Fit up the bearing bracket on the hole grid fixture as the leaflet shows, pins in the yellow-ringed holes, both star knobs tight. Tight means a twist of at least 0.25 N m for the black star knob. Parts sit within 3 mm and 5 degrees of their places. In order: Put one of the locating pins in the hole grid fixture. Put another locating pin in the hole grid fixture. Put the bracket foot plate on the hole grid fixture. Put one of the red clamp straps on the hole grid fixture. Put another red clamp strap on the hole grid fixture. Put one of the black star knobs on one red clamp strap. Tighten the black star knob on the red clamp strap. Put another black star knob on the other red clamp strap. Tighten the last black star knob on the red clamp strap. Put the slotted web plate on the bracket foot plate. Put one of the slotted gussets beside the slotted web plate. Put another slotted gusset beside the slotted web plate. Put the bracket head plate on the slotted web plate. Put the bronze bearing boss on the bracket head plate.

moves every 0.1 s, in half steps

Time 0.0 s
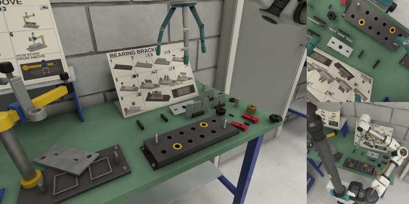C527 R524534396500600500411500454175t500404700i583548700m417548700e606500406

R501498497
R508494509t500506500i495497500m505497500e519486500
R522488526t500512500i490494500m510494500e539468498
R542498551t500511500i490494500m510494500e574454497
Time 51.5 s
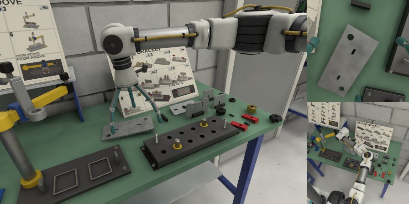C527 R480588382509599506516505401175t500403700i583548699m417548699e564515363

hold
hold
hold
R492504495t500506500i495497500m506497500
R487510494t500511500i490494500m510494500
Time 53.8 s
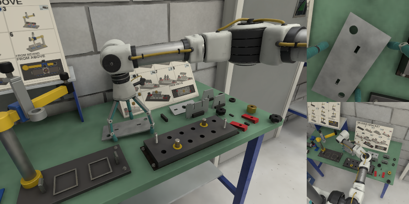C527 R476599382507600505517504402141t500423700i567539700m433538699e561522361

hold
hold
Rt500511500i490494500m499501500
Rt500517501i488493500m511495500
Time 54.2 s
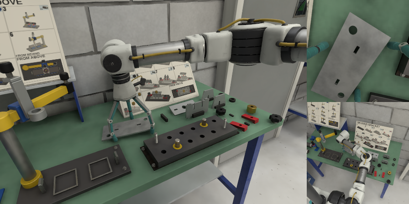C527 R476599381506600505517504402137t500426700i564537700m433538699e562522361

Rt500516500i489493500m516493501
Rt500516500i494497500
Rt500520500i492494500m508496501
Rt500523500i489489500
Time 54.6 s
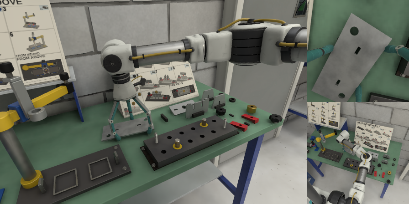C527 R476599382506600505517504401117t500437700i555536699m444535700e562522361

Rt500523500i489485500
Ri488480500
Ri488476500m505494501
Ri488476500
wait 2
R500492496
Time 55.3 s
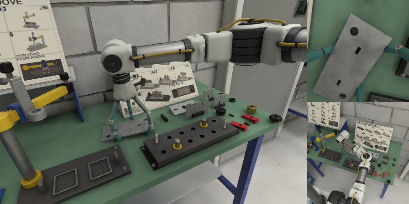C527 R476599381506600505516504401115t500438700i554534700m445536700e562522361

R500484496
R500472496
R499462498
R499454498
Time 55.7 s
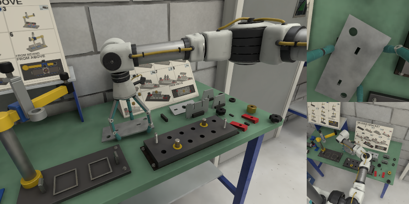C527 R476597381507600505517504401115t500438700i554533700m446537700e562521361

R499452498
R500460496
R501482497i506512500
hold
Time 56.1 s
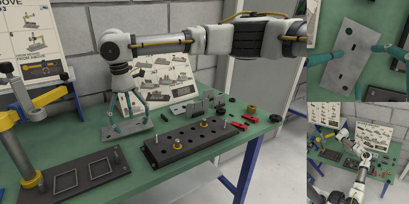C527 R476591381507600506517504402086t500460700i545517700m449530701e562518361

R499500498
hold
hold
hold
hold
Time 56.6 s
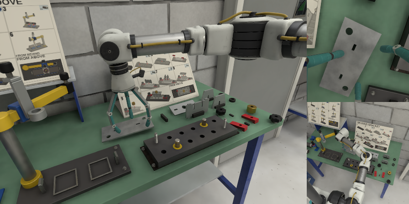C527 R476591382507600505517504402094t500460700i552530700m449530701e562518361

R501494497501528502500t500486500i495497500m504497499
R501490497504558502500t500480500i500500499m499500499
R500486500505582504500t500479499i506503499m493504499
R500484500507592503500t500483500i512507500m487507500
